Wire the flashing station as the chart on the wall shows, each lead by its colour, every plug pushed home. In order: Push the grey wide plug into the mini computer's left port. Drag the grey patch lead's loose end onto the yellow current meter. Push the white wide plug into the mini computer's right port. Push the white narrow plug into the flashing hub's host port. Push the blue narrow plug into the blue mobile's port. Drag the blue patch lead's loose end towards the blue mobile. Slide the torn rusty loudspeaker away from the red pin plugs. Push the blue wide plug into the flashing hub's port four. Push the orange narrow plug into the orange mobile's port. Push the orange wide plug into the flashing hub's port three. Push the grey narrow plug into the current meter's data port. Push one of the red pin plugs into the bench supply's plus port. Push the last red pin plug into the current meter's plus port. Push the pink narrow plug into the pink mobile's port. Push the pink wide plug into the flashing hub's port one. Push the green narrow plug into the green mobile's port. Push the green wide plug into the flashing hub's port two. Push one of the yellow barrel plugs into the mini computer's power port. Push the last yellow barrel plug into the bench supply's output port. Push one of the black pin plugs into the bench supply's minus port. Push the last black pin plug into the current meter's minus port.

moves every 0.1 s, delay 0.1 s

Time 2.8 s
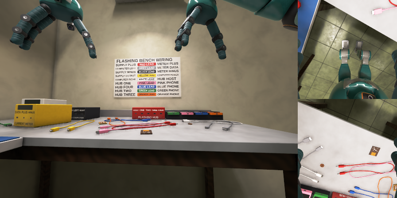C496 R537462314500600500407500464126t500425646i512574647m488574647e602440307 L442462313500600500593500536126t500575645i512426647m488426647e396438265 E479496

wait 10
R500497500 L500497500
R500491499e500491498 L500490499e501491498
R500483499e501483497 L501482499e502483497
R500477499501500500500e500479498 L501476499501500500500e503477497
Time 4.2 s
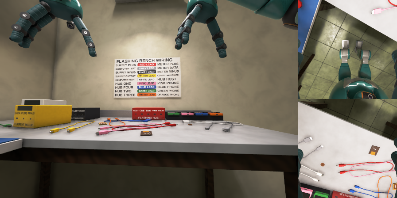C496 R537460314500600500407500464126t500425646i512574647m488574647e602439307 L442460312500600500593500536126t500575645i512426647m488426647e397438264 E479496

R501474499e499478498 L500474499e504476497
R500475500e499478497 L500475500e504478497
R500479500e500480497 L500479500e503480498
R500481500e500481498 L500481500e502480498
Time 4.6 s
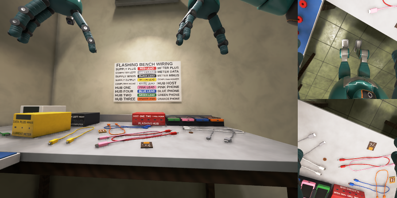C495 R538456312500600501407500464126t500425646i512574647m488574647e602435303 L443455310500600501593499536126t500575645i512426647m488426647e399433261 E479496

R500480500e501480498 L500480500e503479497
R500479500e501480498 L500480500e503479497
R500481500e501480498 L500482500e503480497
R500487501e502482497 L500487501e502482497
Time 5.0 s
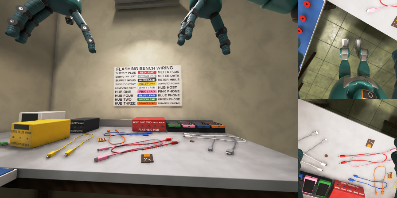C496 R537455309500600501407500464126t500425646i512574647m488574647e601434300 L442455308500600501593499536126t500575645i512426647m488426647e399432257 E479496

R499496502499500500500e502490499 L499497502499500500500e500491499
R499501502 L499502502
hold
hold
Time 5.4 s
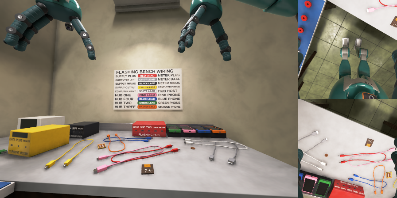C495 R539464311500600499407500464126t500425646i512574647m488574647e604441301 L444465310500600500593500536126t500575645i512426647m488426647e402440259 E479496

hold
E500522
hold
R500499500
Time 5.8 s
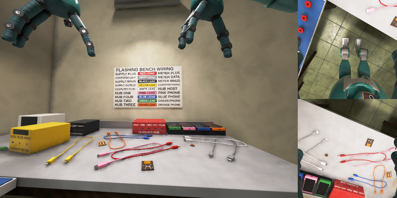C496 R538464310500600500407500464126t500425646i512574647m488574647e603441300 L443464309500600500593500536126t500575645i512426647m488426647e401439258 E479498

hold
hold
hold
hold
B504500496
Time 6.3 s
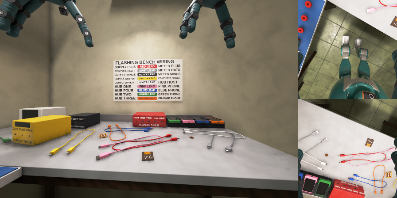C500 R538462310500600500407500464126t500425646i512574647m488574647e603440300 L443463309500600500593500536126t500575645i512426647m488426647e401438257 E479500

B514501488
B526502477
B538502466
B548502456
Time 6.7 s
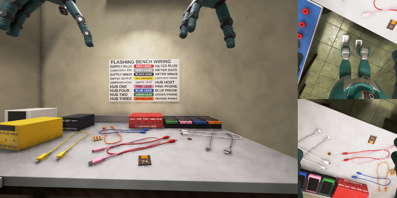C500 R540461314500600500406500466126t500425646i512574647m488574647e605439304 L445462315500600501594500534126t500575645i512426647m488426647e401437265 E479500

B556501450
B560501446
B563501443
B563502442
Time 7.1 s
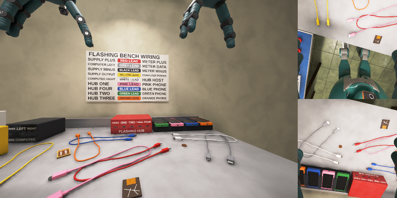C501 R537465314500600500406500465126t500425646i512574647m488574647e602443302 L442466313500600500594500535126t500575645i512426647m488426647e400441257 E479500

B561502444
B555501450
B549501456
L502499499 B539501464
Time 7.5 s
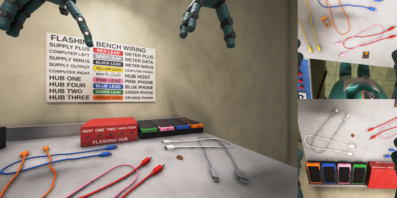C500 R540462315500600500406500466126t500425646i512574647m488574647e605439304 L445462315500600500594500534126t500575645i512426647m488426647e402437264 E479500

B528501474
B516501485
hold
hold
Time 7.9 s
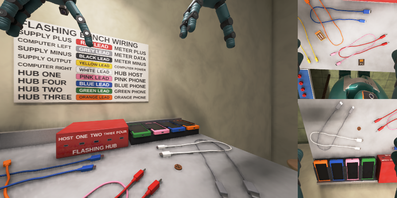C500 R536463311500600499407500464126t500425646i512574647m488574647e601440300 L441463310500600500593500536126t500575645i512426647m488426647e399438258 E479500

hold
hold
hold
hold
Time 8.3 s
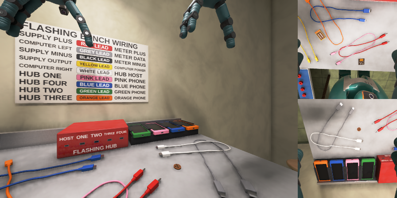C500 R539458309500600500406500465126t500425646i512574647m488574647e604436299 L444458309500600500594500535126t500575645i512426647m488426647e402434258 E479500

hold
hold
hold
hold
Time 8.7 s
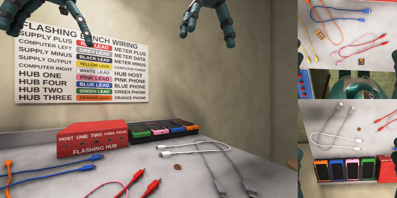C500 R539458309500600500406500465126t500425646i512574647m488574647e604436299 L444458309500600500594500535126t500575645i512426647m488426647e402434258 E479500

E512500
E536500
E569500
E601500
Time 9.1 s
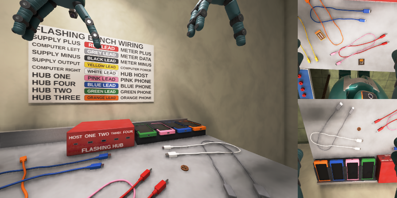C500 R543458307500600500405500470126t500425646i512574647m488574647e608436293 L448458311500600500595500530126t500575645i512426647m488426647e403434263 E484500

E626500
E642500
E645500
E637500
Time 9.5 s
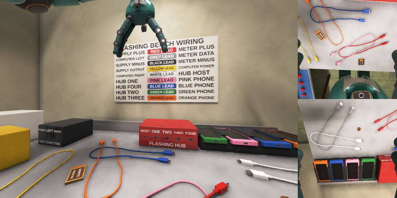C499 R574460281500600500402500518126t500425646i512574647m488574647e624438238 L492460329500600500598500482126t500575645i512426647m488426647e429436308 E515500

E617500
E587500
E552500
hold
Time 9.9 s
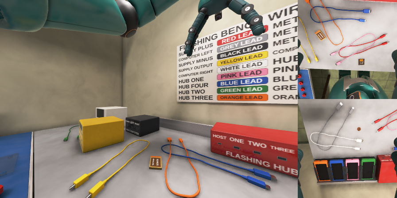C500 R591460233500600500425500566126t500425646i512574647m488574647e612438171 L546460316500600500575500434126t500575645i512426647m488426647e481436330 E543500

hold
hold
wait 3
E498500
E483500
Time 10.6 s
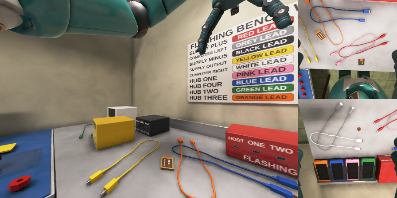C500 R593460225500600500430500571126t500425646i512574647m488574647e609437161 L553460311500600500570500429126t500575645i512426647m488426647e489435330 E546500

E456500
E421500
E392500
E373500
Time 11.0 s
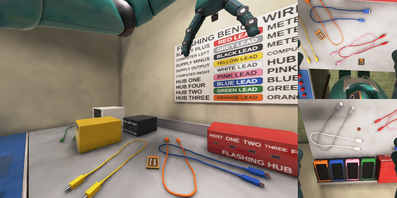C500 R591460234500600500423500564126t500425646i512574647m488574647e614438173 L544460317500600500577500436126t500575645i512426647m488426647e479436329 E533500

E367500
E377500
E400500
E435500
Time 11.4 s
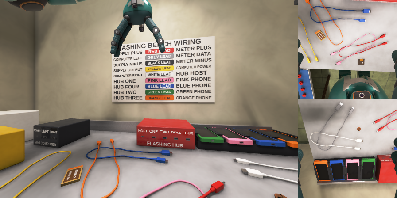C499 R573460282500600500401500516126t500425646i512574647m488574647e624438241 L490460329500600500599500484126t500575645i512426647m488426647e428436306 E505500

hold
hold
hold
hold
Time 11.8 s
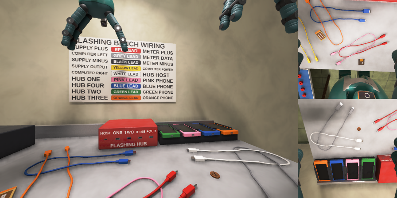C500 R553459300500600500401500487126t500425646i512574647m488574647e614437275 L460460321500600500599500513126t500575645i512426647m488426647e407435281 E492500

hold
hold
R500501501500499500500t500501500i500499500m500499500 L498500499500497500500t500498500i500502500m500502500
R500502502t500510500i500490500m500490500 L494500497500494500500t500490500i500510500m500510500e493495494
R499505503500497500500t500512500i500488500m500488500 L488501493500490500500t500488500i500512500m500512500e487491487
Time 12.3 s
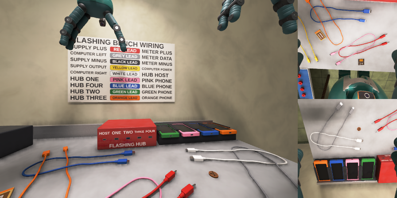C500 R553460300500600500401500485126t500425646i512573647m488573647e613437276 L459460320500600500599500516126t500575646i512426647m488426647e407435280 E492500

R499507504500495500500t500511500i500489500m500489500 L484501490500486500500t500489500i500511500m500511500e482489483
R498510506500494500500t500508499i500490499m500490499 L481502489500483500500t500492500i500511500m500511500e481491482
R497509507500493500500t500506500i500489500m500489500 L483500488501482500500t500494500i500511500m500511500e482489480
R497514508500492500500t500506500i500489500m500489500 L483505488499482500500t500494500i500511500m500511500e483496484
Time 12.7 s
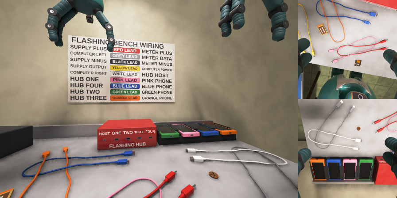C500 R552462302500600500402500479104t500439646i512560647m488560647e614438276 L453460316500600501594500535104t500561646i512440647m488440647e400431273 E492500

R497513509501491500500t500506500i500488500m500488500 L482501488500482500500t500494500i500511500m500511500
R497516508500491500500t500507500i500489500m500489500 L482502489500482500500t500493500i500511500m500511500
R497516508500491500500t500508500i500489500m500489500 L482503488499482500500t500493500i500511500m500511500
R497515509500490500500t500508500i500488500m500488500 L482502487500482500500t500492500i500511500m500511500
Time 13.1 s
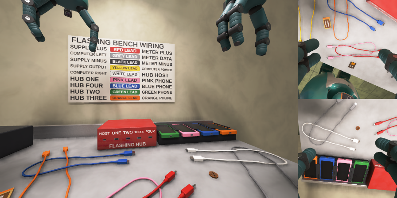C500 R550470306500600500406500465080t500447646i512544647m488544647e613441279 L444462310500600501578500562080t500553646i512455647m488455647e390430265 E492500

R497515509500490500500t500509500i500488500m500488500 L481502487500482500500t500491500i500512500m500512500
R497514508500491500500t500509500i500488500m500488500 L481502488500482500500t500491500i500512500m500512500
R496514509500491500500t500509500i500488500m500488500 L481502487500482500500t500491500i500512500m500512500
R496514510500491500500t500510500i500488500m500488500 L482501487499482500500t500491500i500506500m500506500
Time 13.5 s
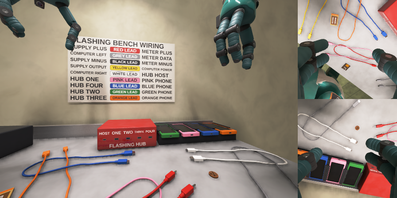C500 R549475310500600500412500453059t500456646i512533647m488533647e613443280 L437463306500600501561499579060t500544646i512467647m488467647e385431259 E492500

R496515511501491500500t500512500i500494500m500494500 L482501488499482500500t500489500i500506500m500506500
R496514510501491500500t500512500i500495500m500495500 L482502488500482500500t500488500i500504500m500504500
R497514510500491500500t500513500 L481502487500482500500i500501500m500501500e488501480
R498514510500491500500t500504499i500495499m500495499 L481501487500482500500t500492498i500508498m500508498
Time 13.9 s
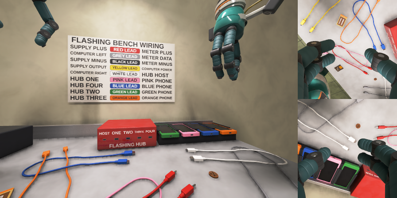C500 R547482315500600500420500440034t500470646i512522647m488522647e611446284 L428463299500600501533499594038t500530646i512476647m488476647e377432249 E492500

R498514509500491500500t500511496i500490497m500490497e499503503 L481501488500482500500t500496500i500501500m500501500
R497514509500490500500t500503499i500498499m500498499 L481502489499482501500t500492498i500506499m500506499
R495515510500490500500t500502501i500503501m500503501 L481503489499482501500t500499500i500498500m500498500
R496516509500491500500 L481504487500483500500i500498500m500498500
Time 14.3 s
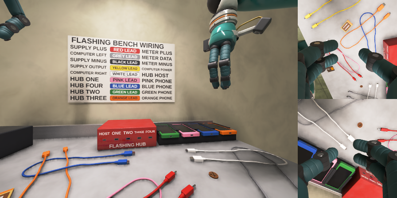C500 R546488318500600500429500430019t500479644i512515645m488515645e611448285 L420464294500600500510500600028t500524645i512479646m488479646e374433243 E492500

R496514509501491500500i500504501m500504501 L480504484500482500500t500502501
R496514507501491500500 L479505481500482500500
R496514507500491500500 L477506481500482500500
R498515508500491500500 L477506480500482500500
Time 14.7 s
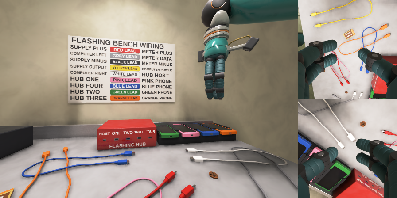C500 R545495322500600500439500421026t500478646i512521647m488521647e609451288 L412466288500600500482500598030t500524645i512477646m488477646e369437234 E492500

R499515509500490500500 L477506479500482500500
R499515509500490500500 L479506480500482500500
R497514509500491500500 L479505481499482500500
R496514509500491500500 L479505481499482500500
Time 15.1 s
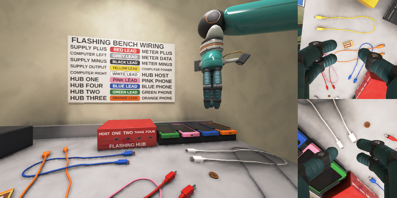C500 R544501326501600500452500413026t500478646i512521647m488521647e608454290 L402469279500600501456499590030t500524646i512477646m488477646e364442222 E492500

R496514510501491500500 L478506481500482500500
R497514509501491500500 L477507481500482501500
R498514509500491500500 L476507480500482501500
R497515509500491500500 L478507480500482500500e501508471
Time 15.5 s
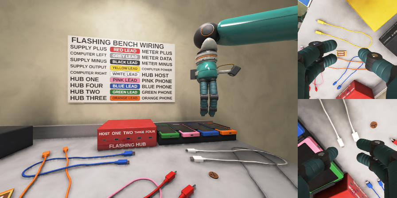C500 R542508331501600500466500406026t500478646i512521647m488521647e606458293 L391472269499600501430499572030t500524646i512477646m488477646e362449208 E492500

R497515509500490500500e496504504 L478507479499482500500e503505469
R497515509500491500500 L478506479499482500500e505505471
R496514509501491500500 L477505480500482500500e506505471
R496515509500491500500 L477506480500482500500e508501471
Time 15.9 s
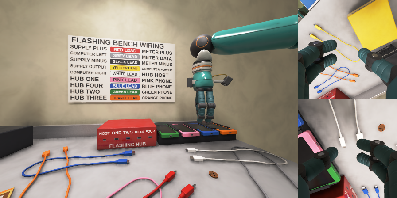C500 R541514334501600500478500403026t500478646i512521647m488521647e604460295 L382474261500600500415500553030t500524646i512477646m488477646e363450198 E492500

R496513510500491501500 L478505481500482500500e510495470
R497514508500491500500 L477506480500482500500e514491470
R498513506500492500500 L477507480500482501500e517489470
R498510505500494500500 L479506480500483501500e517490473
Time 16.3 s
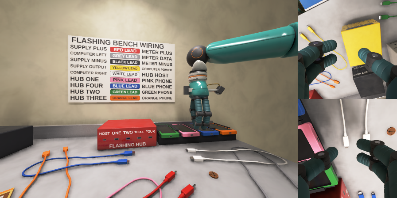C500 R539520338500600500492500400026t500478646i512521647m488521647e602463297 L372477253500600500404500527030t500524646i512477646m488477646e368449185 E492500

R498507505501495500500 L482505481500485500500e514494479
R498505503501496500500 L486504486500488500500
R499503502 L490502491500492500500
L495501496
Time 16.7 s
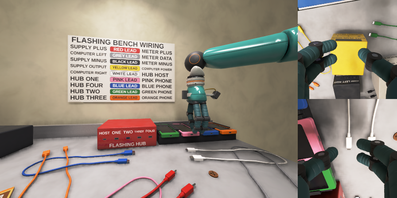C500 R538524340500600500500500400026t500478646i512521647m488521647e600465298 L363479245500600500400500503030t500524646i512477646m488477646e374446175 E492500

R500501500
hold
hold
B500499499
B501495490
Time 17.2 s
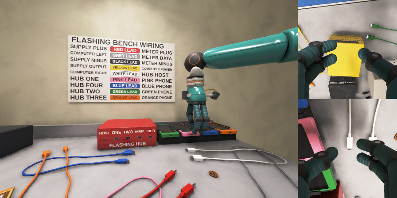C500 R538524340500600500500500400026t500478646i512521647m488521647e600465298 L363479244500600500400500502030t500524646i512477646m488477646e374446175 E492500

B503488474
B504480458
B505473446
B505471441
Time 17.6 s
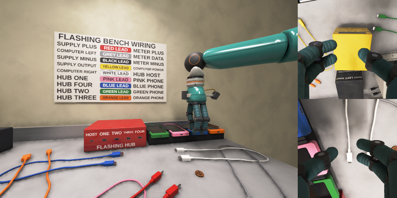C500 R544527340501600501498501400026t500478646i512521647m488521647e605468297 L366483248500600500400500504030t500524646i512477646m488477646e376449178 E492500

B505473445
B504478455
B503486470
hold
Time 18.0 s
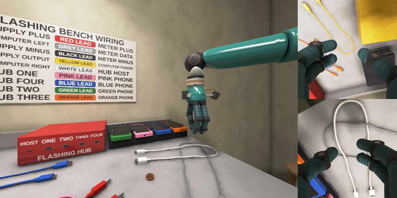C499 R545525340500600500498500400026t500478646i512521647m488521647e606466296 L368480247500600500400500504030t500524646i512477646m488477646e378447178 E492500

hold
hold
hold
hold
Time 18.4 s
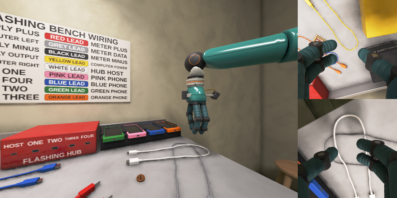C499 R540525342500600501500501400026t500478646i512521647m488521647e602466300 L364481245500600500400500502030t500524646i512477646m488477646e376447176 E492500

hold
hold
hold
R501499500 L503501503500503500500
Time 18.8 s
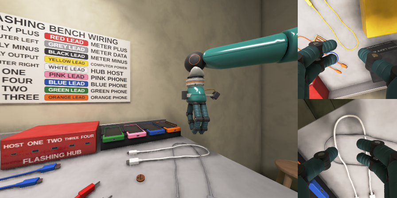C499 R540525342500600500500500400026t500478646i512521647m488521647e602466300 L364481245500600500400500502030t500524646i512477646m488477646e376447176 E492500

R502499500500501500500 L507502506500506500500
R504498500500502500500 L514502511500510500500
R506497499500503500500 L519502515500514500500
R509497498500505500500 L523502518500517500500
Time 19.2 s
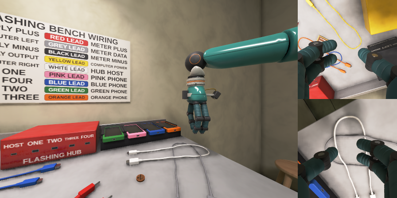C499 R541525342500600500499501400026t500478646i512521647m488521647e603466299 L368481248500600500401500510030t500524646i512477646m488477646e375447178 E492500

R511497498500506500500 L524502518500518500500
R513495498500506500500 L525503518500518500500
R515493498500507500500 L525502518500518499500e489503522
R516493498500507500500 L525503518500518499500
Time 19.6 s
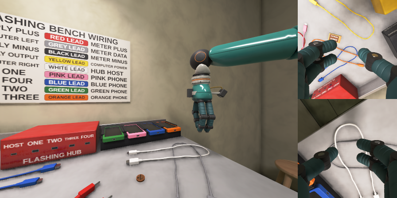C499 R545523341500600501491501400026t500478646i512521647m488521647e606465297 L378482255499600500407499536030t500524646i512477646m488477646e371447185 E492500

R516493498499508500500 L525504517500518500500
R516493497499508500500 L525504517500518500500
R516492497500508500500 L524504518500518500500
R516492497500507500500 L524505518500518499500
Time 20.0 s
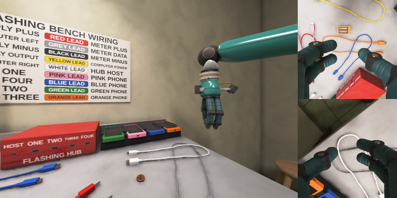C499 R553520340500600500479500402026t500478646i512521647m488521647e611463293 L389484263499600500420500560030t500524646i512477646m488477646e367448196 E492500

R517492497500507500500 L525505518500518499500
R516492497500508500500 L525504519500518500500
R516492498500508500500 L525503519501518500500
R515493498500508500500 L525504519501518500500
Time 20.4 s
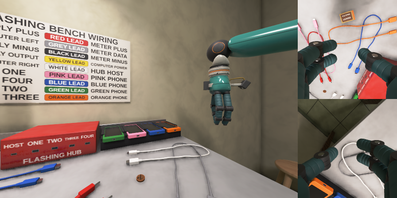C499 R560516338500600500468500405026t500478646i512521647m488521647e615461288 L400486271499600500440500580030t500524646i512477646m488477646e365448209 E492500

R515493498500508500500 L524505519500518500500
R516493498500508500500 L523504519500517499500
R517493498500508500500 L522503519500517499500
R517493498500507500500 L523503518500518500500
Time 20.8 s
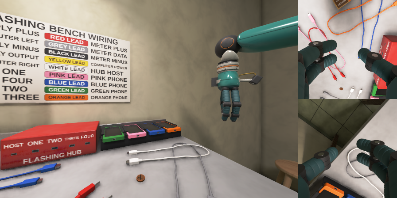C499 R567513338500600500456500410026t500478646i512521647m488521647e619459284 L411488280500600500464500593030t500524646i512477646m488477646e364449225 E492500

R517494498499507500500 L524503518500518500500e507500534
R516494497499508500500 L524503519500518500500
R516494497500508499500 L524503519501518500500
R516494497500508499500 L524504518501518500500
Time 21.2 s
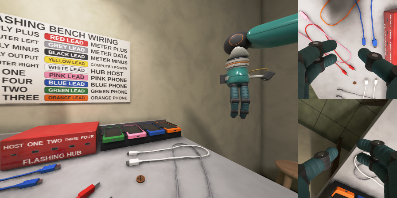C499 R575510336500600500445500417026t500478646i512521647m488521647e622457278 L422489289499600500494500600030t500524646i512477646m488477646e368451244 E492500

R516492497500508500500 L524504517500518499500
R516493496500508500500 L524505516500518500500
R514495496500507500500 L522504514500516500500
R508497497500504500500 L514502509500510500500
